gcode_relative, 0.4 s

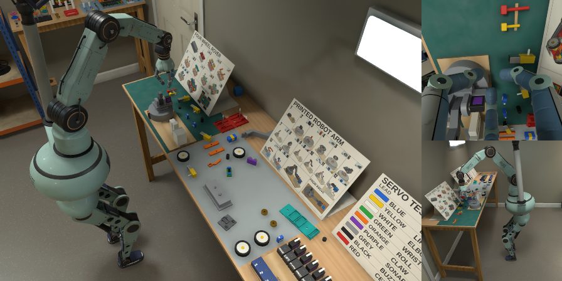R 485 193 984, 0 0 -100, 82 -57 0, 27, tips 0 -22 147, 19 11 146, -19 10 146. Base. Camera -24 -1212 2008, 34 63 -70, 88 -48 -1

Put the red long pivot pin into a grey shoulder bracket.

G91 G1 X26.0 Y71.0 Z-45.2 A-1.7 B-2.3 C26.0 S27.4
